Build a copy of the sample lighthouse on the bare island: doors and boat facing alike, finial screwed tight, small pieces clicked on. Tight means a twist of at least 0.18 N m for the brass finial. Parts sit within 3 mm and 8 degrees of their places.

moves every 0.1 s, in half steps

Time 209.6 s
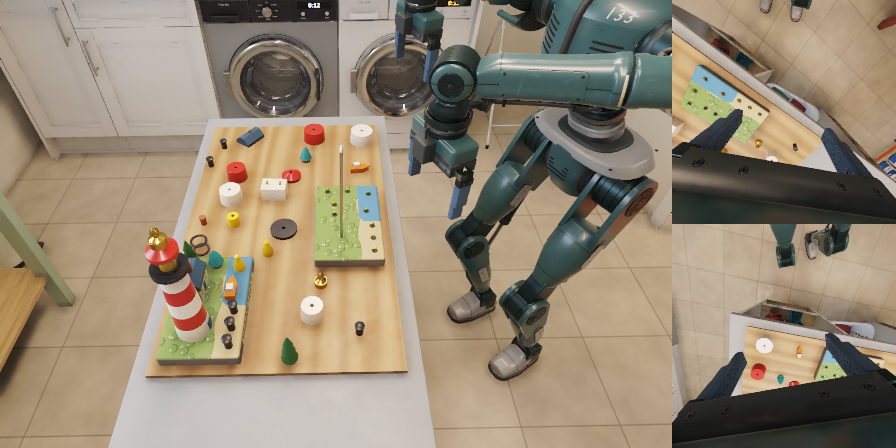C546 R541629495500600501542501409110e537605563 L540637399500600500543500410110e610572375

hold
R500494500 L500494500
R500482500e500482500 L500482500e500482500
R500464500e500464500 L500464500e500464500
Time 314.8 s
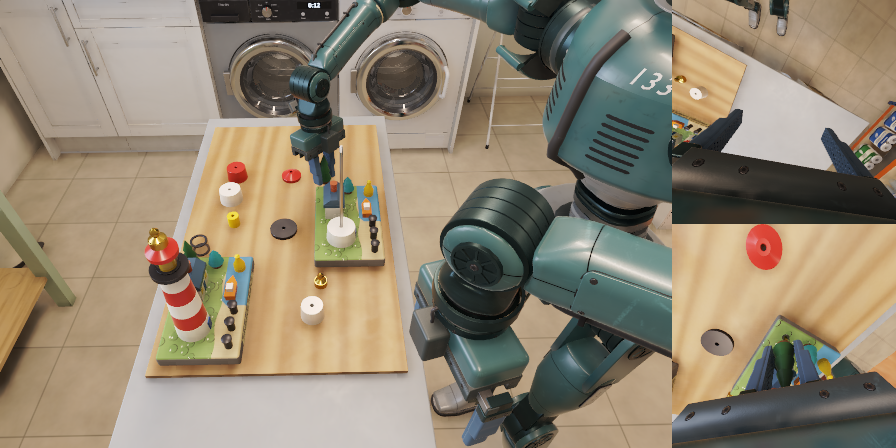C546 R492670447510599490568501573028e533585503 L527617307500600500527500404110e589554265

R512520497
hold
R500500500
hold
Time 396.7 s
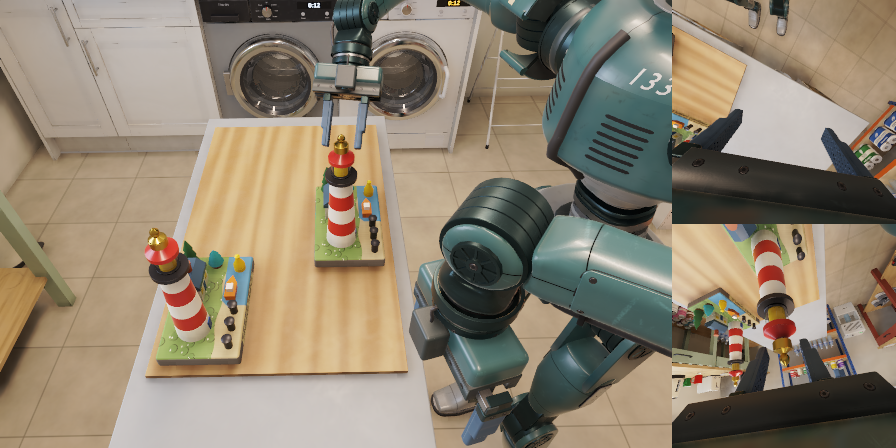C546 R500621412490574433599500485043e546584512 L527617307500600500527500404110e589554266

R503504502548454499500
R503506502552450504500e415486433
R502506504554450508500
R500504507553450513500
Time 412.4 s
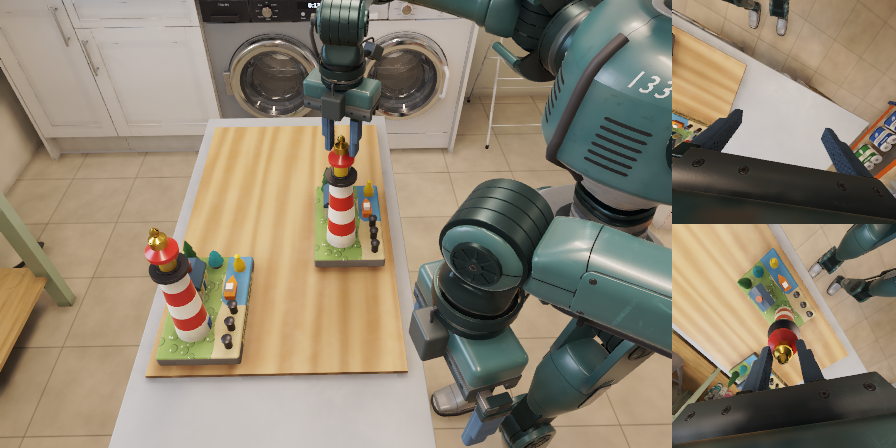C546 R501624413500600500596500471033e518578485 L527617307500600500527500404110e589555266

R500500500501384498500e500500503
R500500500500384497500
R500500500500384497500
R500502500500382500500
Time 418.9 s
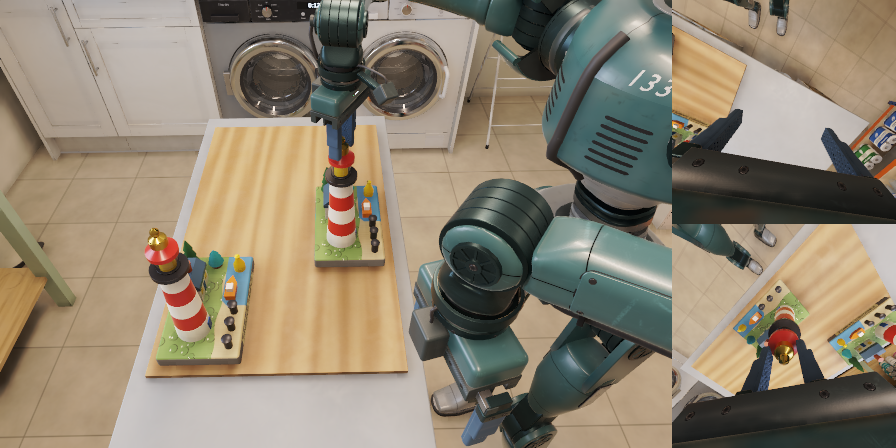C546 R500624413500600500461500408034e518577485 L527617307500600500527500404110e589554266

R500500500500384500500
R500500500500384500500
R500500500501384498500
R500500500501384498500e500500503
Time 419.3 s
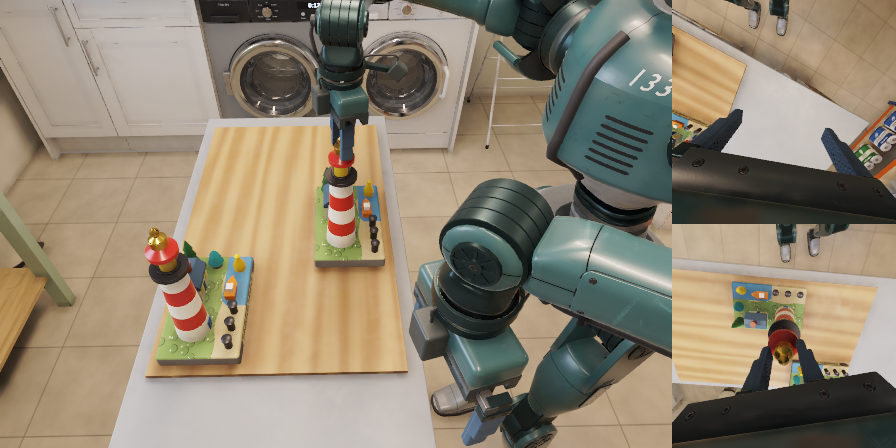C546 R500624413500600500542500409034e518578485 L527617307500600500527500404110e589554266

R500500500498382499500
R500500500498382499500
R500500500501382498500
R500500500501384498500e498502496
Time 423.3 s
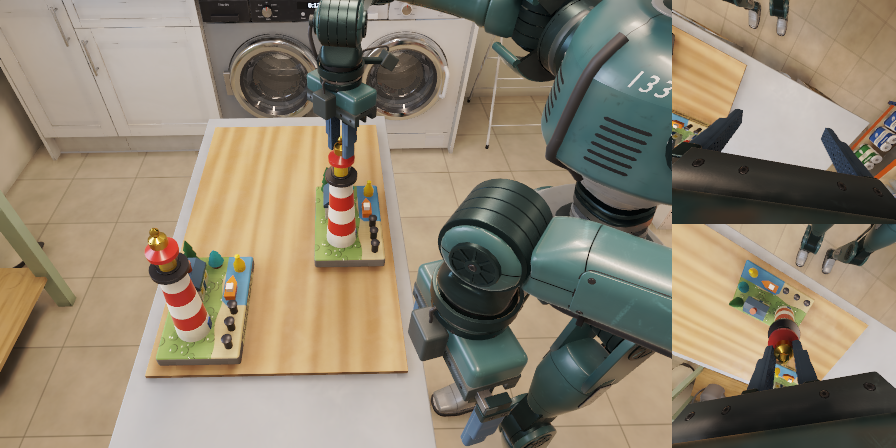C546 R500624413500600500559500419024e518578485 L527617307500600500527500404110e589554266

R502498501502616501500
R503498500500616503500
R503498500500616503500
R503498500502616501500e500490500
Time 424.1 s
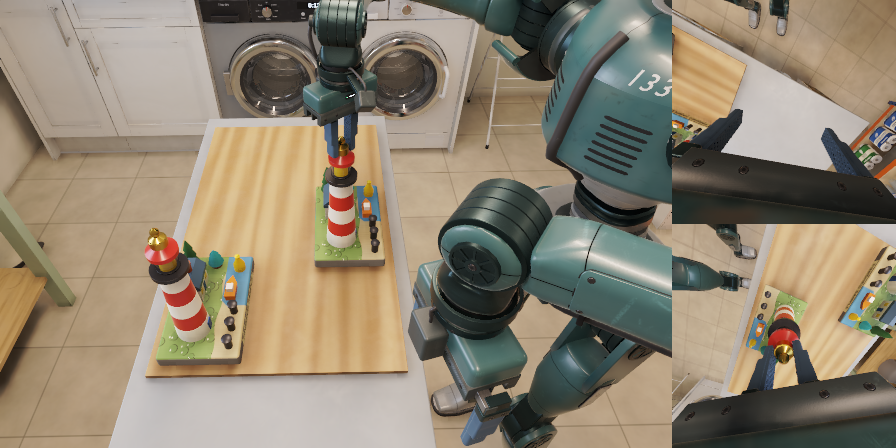C546 R500624413500600500414500449024e518576485 L527617307500600500527500404110e589554266

R501498498500608503500e500492497
R501498498499570502500
R501498498499528502500
hold
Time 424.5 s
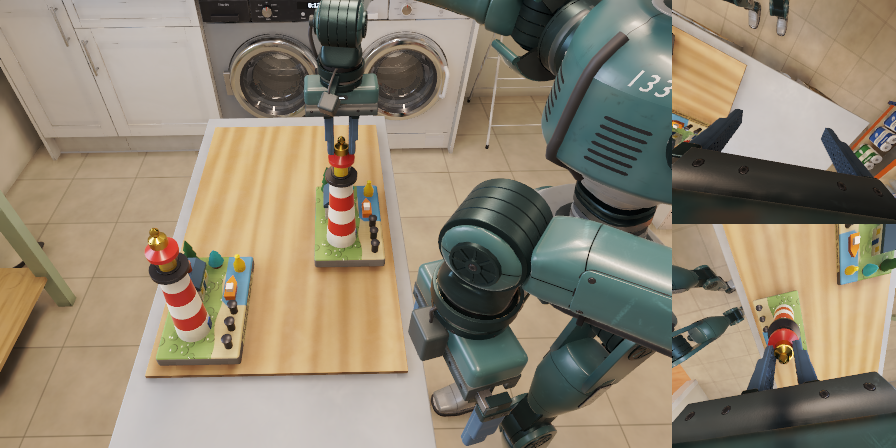C546 R500624413500600500400500498024e518575485 L527617307500600500527500404110e589554266

R501498498500500500500
hold
hold
R501498498500500500515
R501498498500500500509
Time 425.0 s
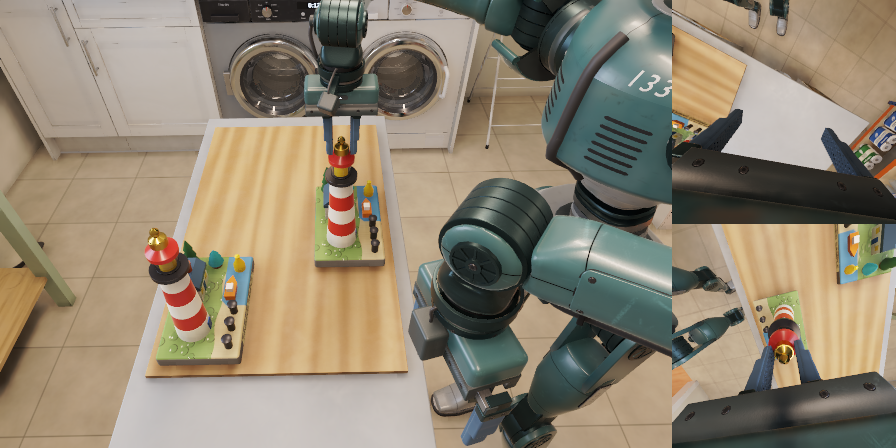C546 R500624413500600500400500499033e518575485 L527617307500600500527500404110e589554266

hold
hold
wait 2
R500502500500492500500
R500502500500454500500
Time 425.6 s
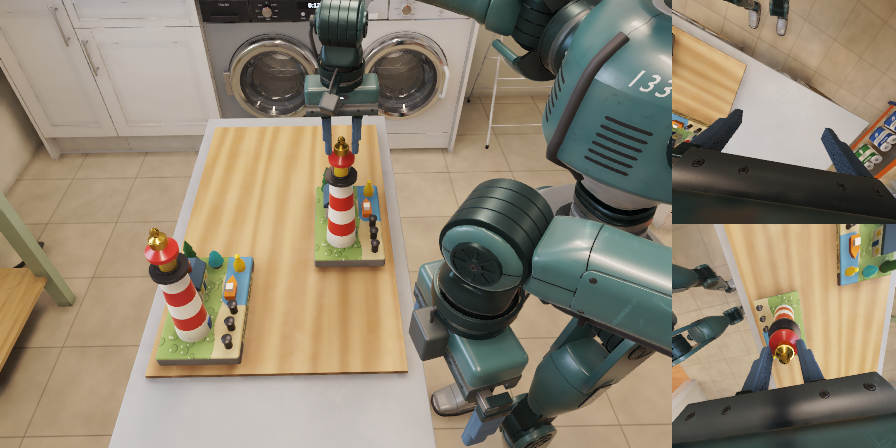C546 R500624413500600500400500494033e518575485 L527617307500600500527500404110e589554266

R500502500500414500500
R500500500500392500500e500502500
R500500500500388497500
R500500500500386497500
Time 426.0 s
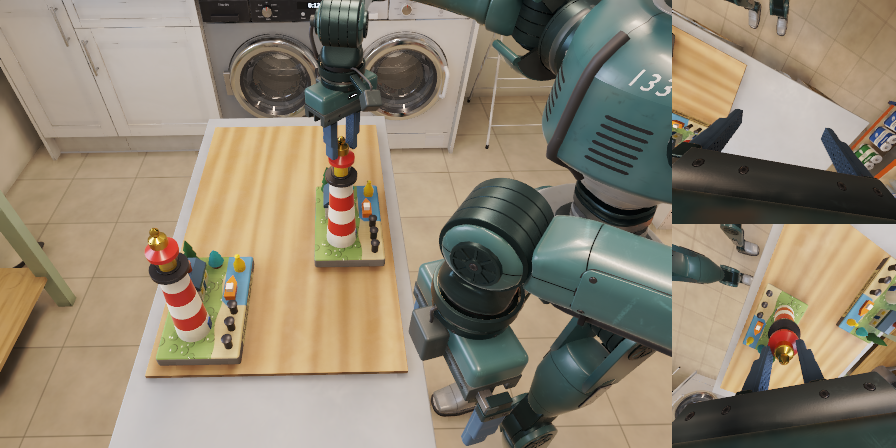C546 R500624413500600500432500427033e518576485 L527617307500600500527500404110e589554266

R500500500501388498500e500502503
R500500500500388500500
R500500500500386500500
R500500500501386498500
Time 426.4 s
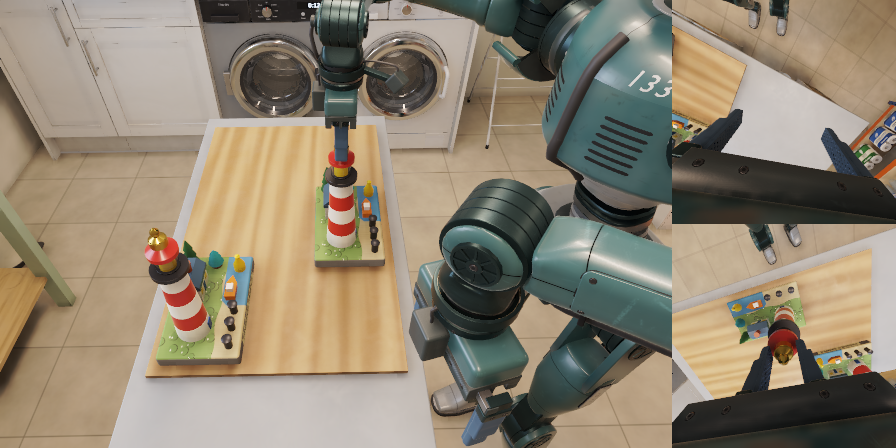C546 R500624413500600500506500400033e518577485 L527617307500600500527500404110e589554266

R500500500501388498500e500498503
R500500500501388498500
R500500500500386500500
R500500500500386497500
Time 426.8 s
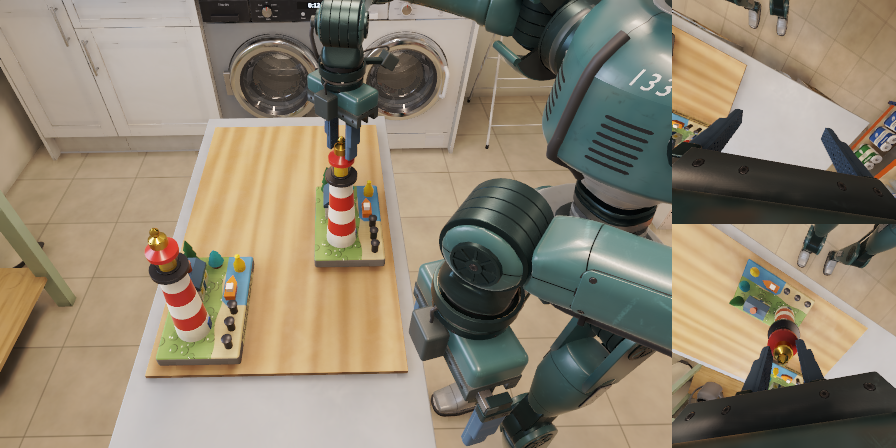C546 R501624413500600500576500436033e518578485 L527617307500600500527500404110e589554266

R500500500500388497500
R500500500501388498500e500496500
R500500500500388500500
R500498500500386500500
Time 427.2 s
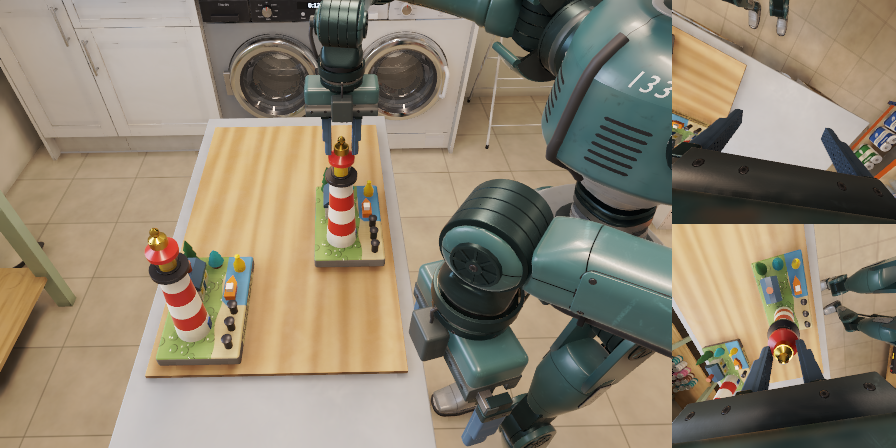C546 R501624413500600500599500511033e518578485 L527617307500600500527500404110e589554266

R500500500500388500500
R500500500500388500500
R500500500501386498500e500500503
R500500500501386498500
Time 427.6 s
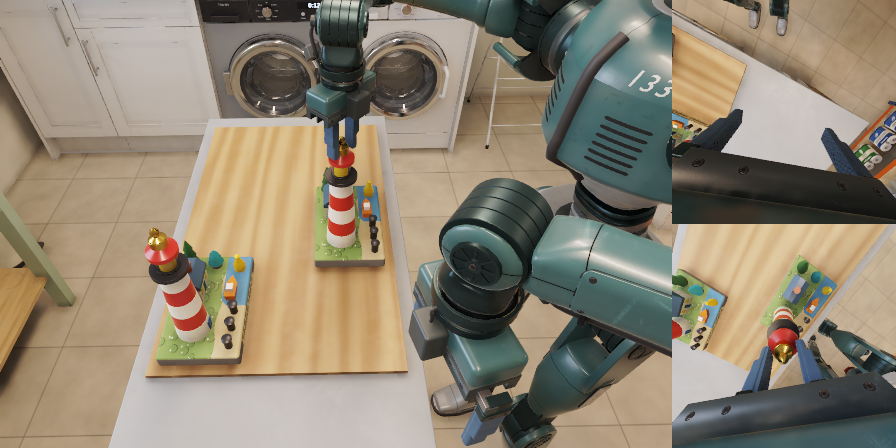C546 R500624413500600500561500580033e518579485 L527617307500600500527500404110e589554266

R500500500500388497500
R500502500500388497500
R500500500500388500500e500500497
R500500500500386500500
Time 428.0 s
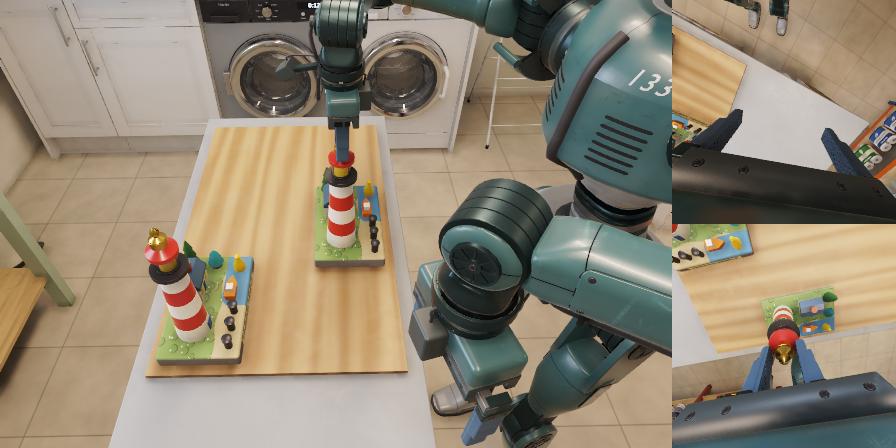C546 R500624413500600500485500599033e518580484 L527617307500600500527500404110e589554266

R500500500500386500500
R500500500500388497500
R500500500500394497466e502500501
R500500500500432500500
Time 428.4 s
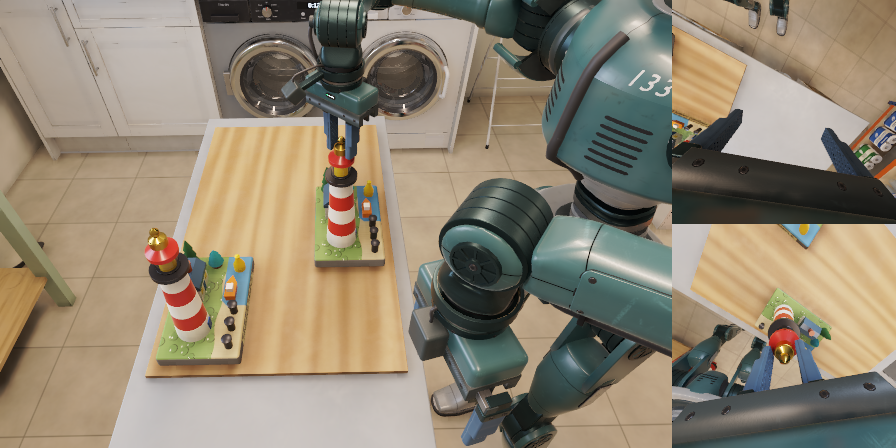C546 R500624413500600500421500561027e518580484 L527617307500600500527500404110e589554266

hold
R501500498500496500500
R501500498500506500500
R501500498500544500500
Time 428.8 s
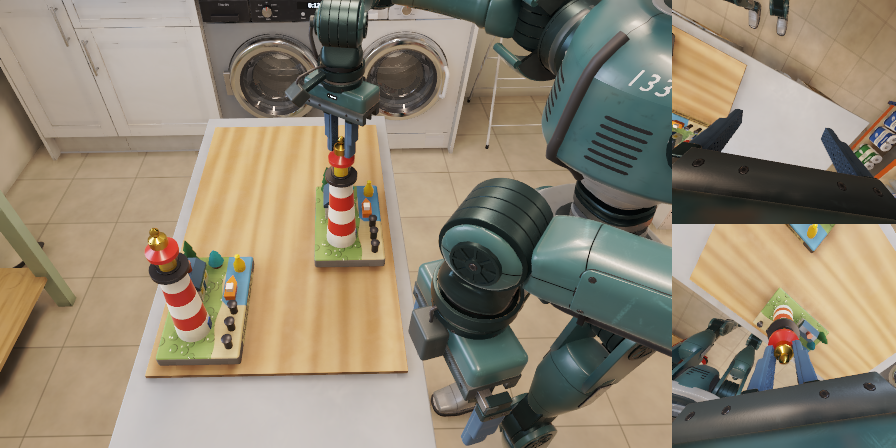C546 R500624413500600500420500561024e518580484 L527617307500600500527500404110e589554266

R501500498500586500500
R501500498499608502500
R500500500499612502500e501492498
R500500500500612503500
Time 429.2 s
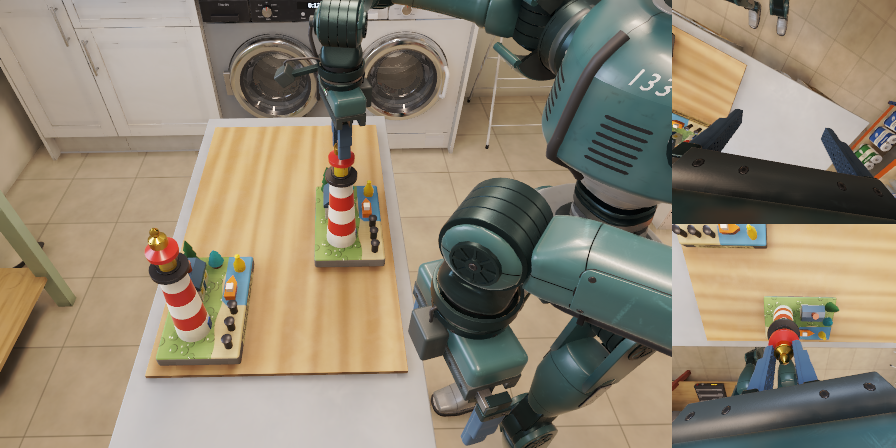C546 R500624413500600500484500599024e518580485 L527617307500600500527500404110e589554266

R500500500500612503500
R500500500502612501500
R500500500500614500500e500496497
R500498500500612500500
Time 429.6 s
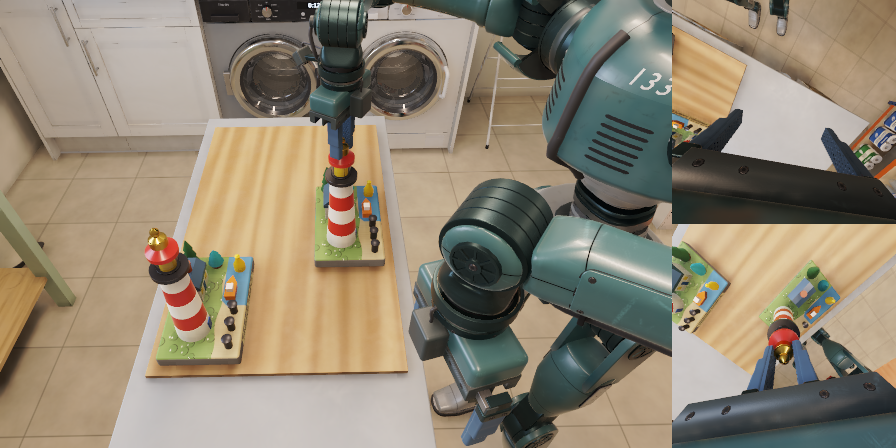C546 R500624413500600500560500580024e518579485 L527617307500600500527500404110e589554266

R500498500500612500500
R500498500500612503500
R500498500500614503500e500492500 Le499500502
R500498500500614503500
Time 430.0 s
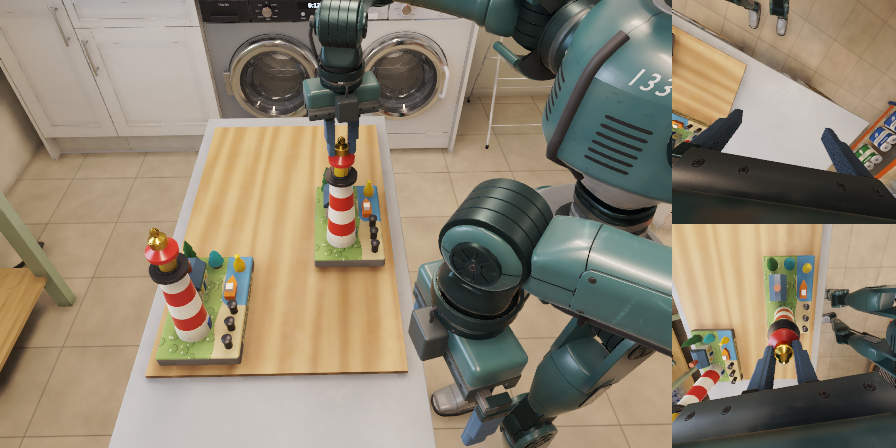C546 R500624413500600500599500513024e518579485 L527617307500600500527500404110e589554266

R500498500499614502500
R500498500499612502500
R500498500500612503500e500492497
R500498500502614501500
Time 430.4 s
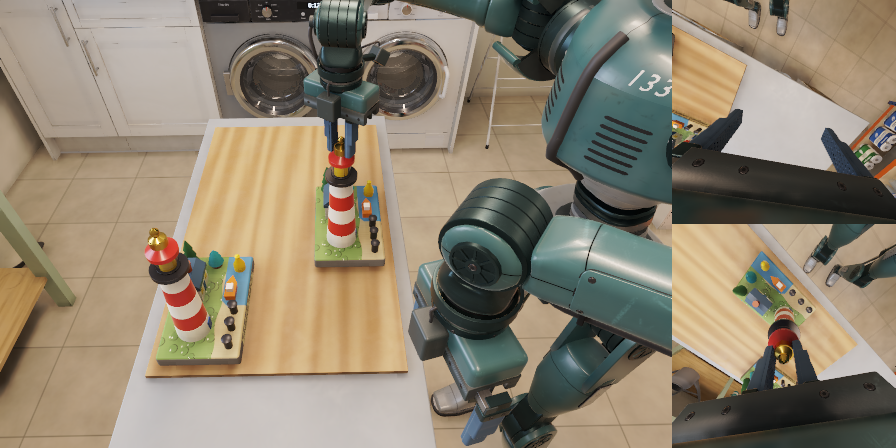C546 R500624413500600500578500437024e518578485 L527617307500600500527500404110e589554266

R502498501502612501500
R502498501500612503500
R502498501500614503500e502490501
R500498500502614501500
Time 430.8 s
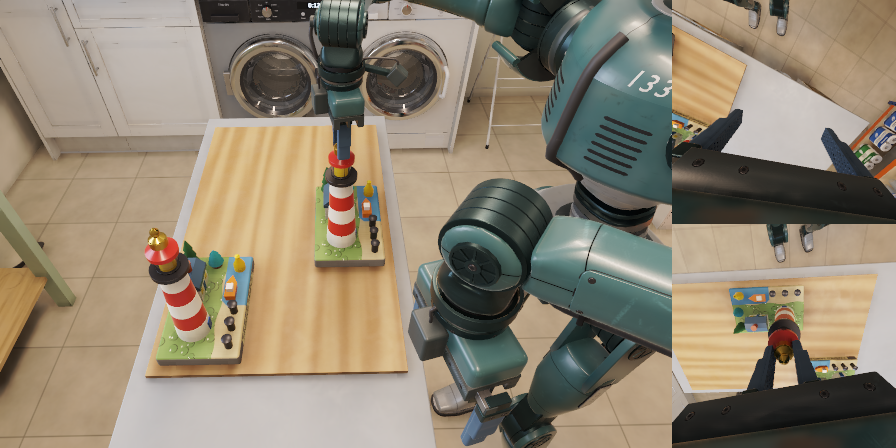C546 R500624413500600500510500400025e518577485 L527617307500600500527500404110e589554266

R500498500500616500500
R500500500499614502500
R500498500500606503500
R500496500502570501500
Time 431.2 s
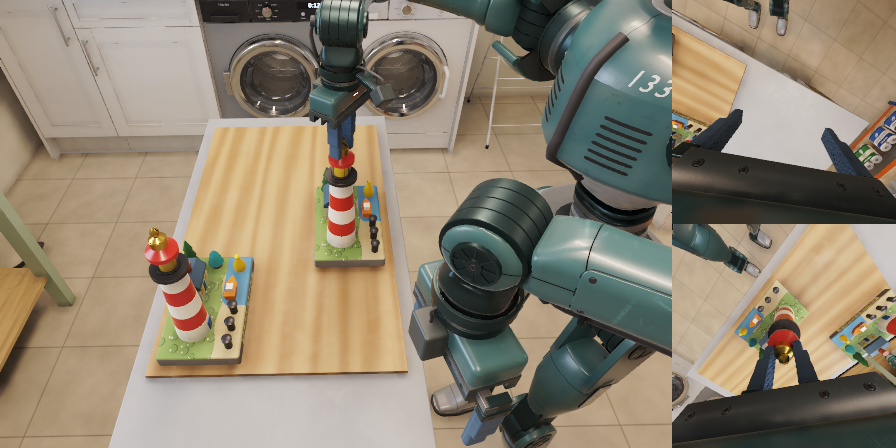C546 R500624413500600500439500421025e518577485 L527617307500600500527500404110e589554266

R500494500500538500500
R500494500500554500500e502490504
R500494500500590500500
R500494500502612501500
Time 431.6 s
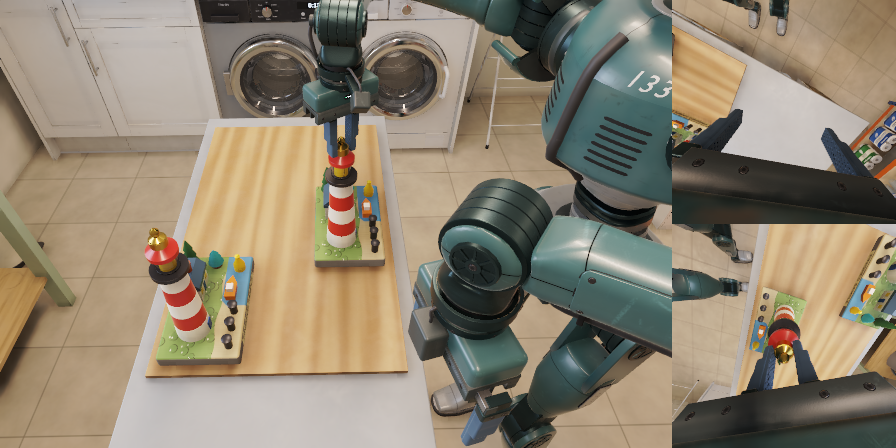C546 R500624413500600500410500457025e518576485 L527617307500600500527500404110e589554266

R500496500500610503500
R500498500499572502500
R500498500500532500500
R500498500500508500500
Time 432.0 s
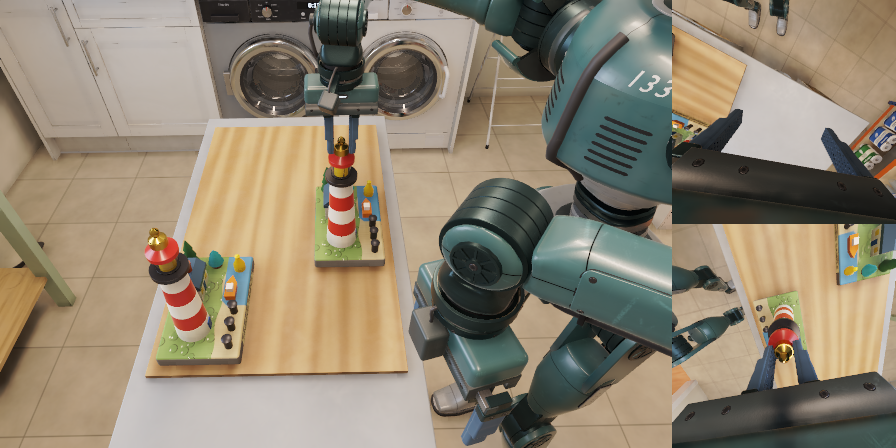C546 R500624413500600500400500498025e518576485 L527617307500600500527500404110e589554266

hold
R500498500500500500515
R500498500500500500509
hold
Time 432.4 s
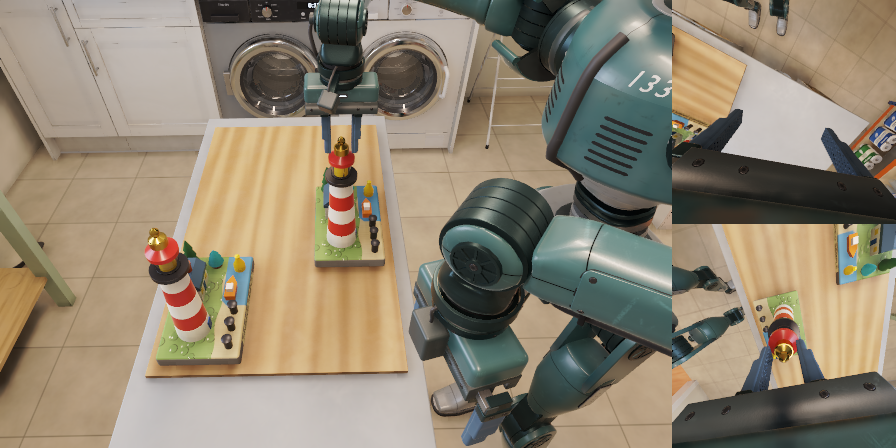C546 R500623413500600500400500499034e518576485 L527617307500600500527500404110e589554266

hold
R502498501
R502480501
R504460501500496500513
R516448505500480500500
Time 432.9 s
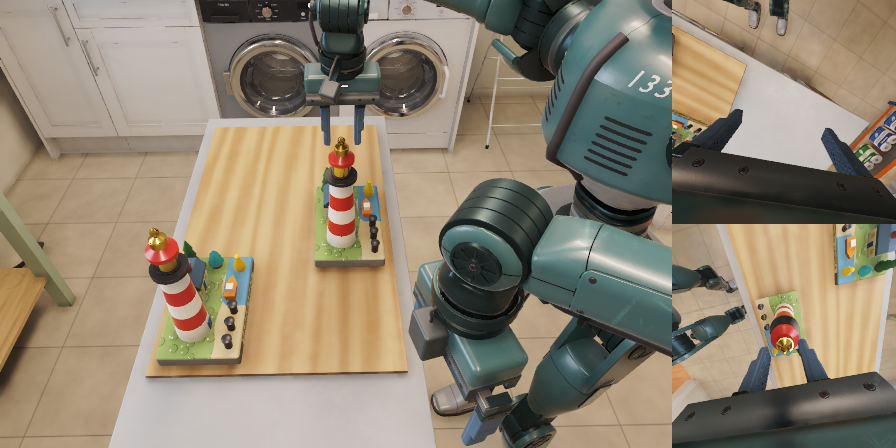C546 R501618413500600500400500496044e518574485 L527617307500600500527500404110e589554266

R531444509500462500520e510470510
R545452514500446500500e514474515
R554462516501438498504e512486517
R554472516501438498500
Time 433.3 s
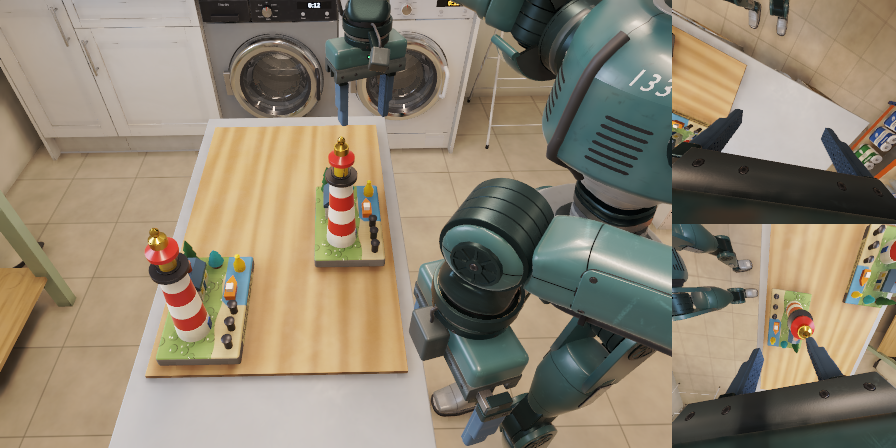C546 R511609416500600500409500458060e521570488 L527617307500600500527500404110e589554266

R545474514501444498500
R534480511501458498500
R522486507501472498500
R512494504
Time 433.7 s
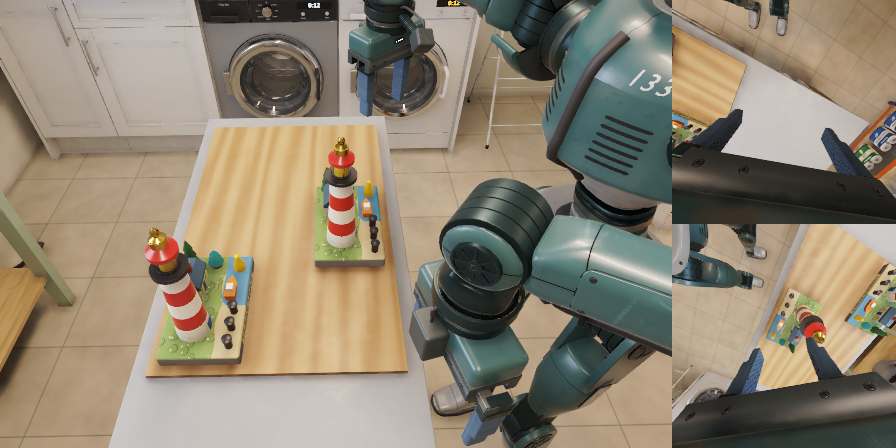C546 R517605418500600500424500435060e522569489 L527617307500600500527500404110e589554266

R504498501498496499500
hold
R500500500500500500500
hold
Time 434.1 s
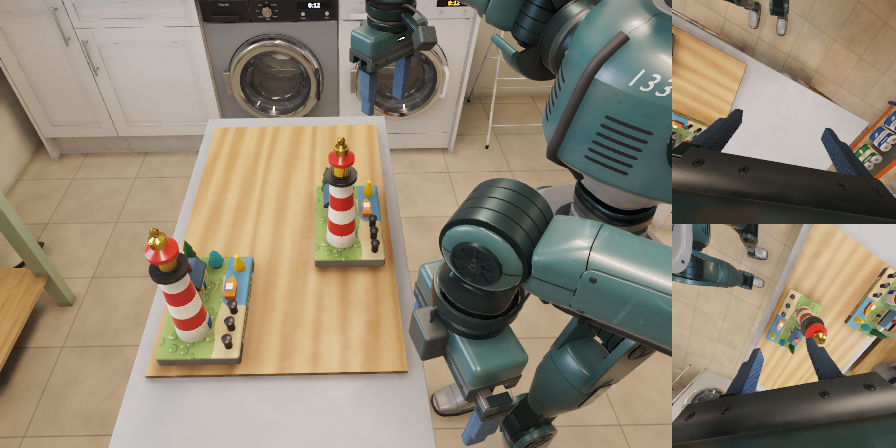C546 R517605418500600500424500434060e522569490 L527617307500600500527500404110e589554266

hold
hold
hold
hold
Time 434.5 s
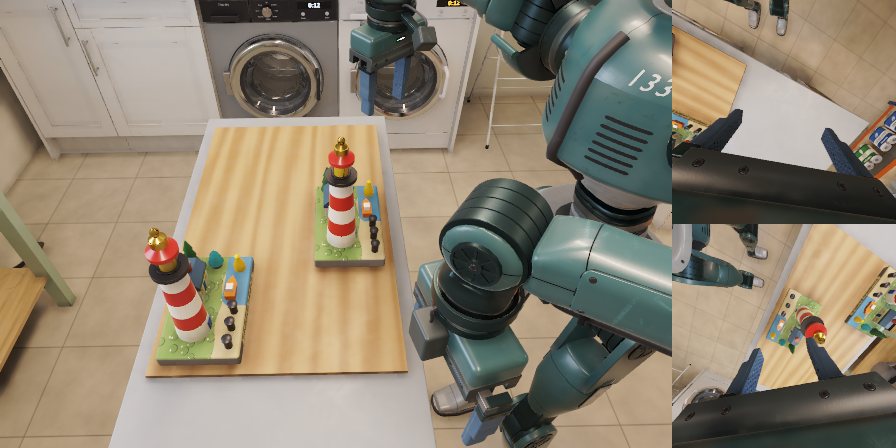C546 R517605418500600500424500435060e522569490 L527617307500600500527500404110e589554266

hold
hold
hold
hold
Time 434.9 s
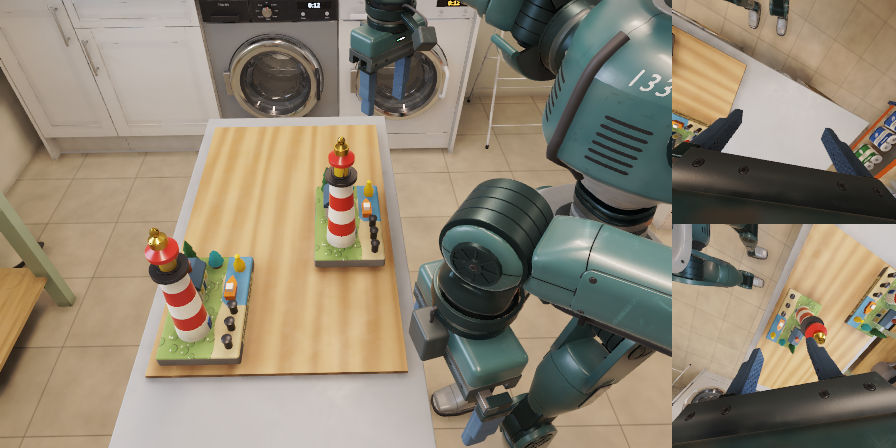C546 R517605418500600500424500435060e522569490 L527617307500600500527500404110e589554266

done
